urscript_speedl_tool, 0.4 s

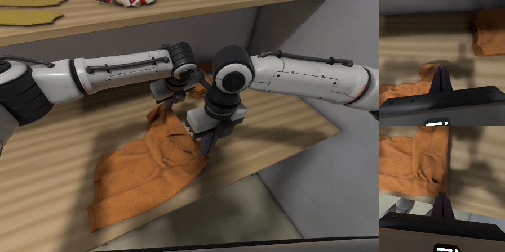R 47 410 238, -9 100 -1, 90 8 44, 2. L -78 424 437, -24 89 38, 85 0 53, 2. Base. Head -3 52. Camera 1293, 0 78 62, 100 0 0

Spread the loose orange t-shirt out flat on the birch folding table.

speedl(in_tool([-0.011, 0.125, 0.056, 0.14, 0.01, 0.00]), a=5) # right
rq_move(255) # right
speedl(in_tool([-0.038, 0.097, 0.041, 0.05, -0.07, -0.07]), a=5) # left
rq_move(255) # left
set_base([0.000, 0.000, 0.000])
set_head([0.00, 0.00])
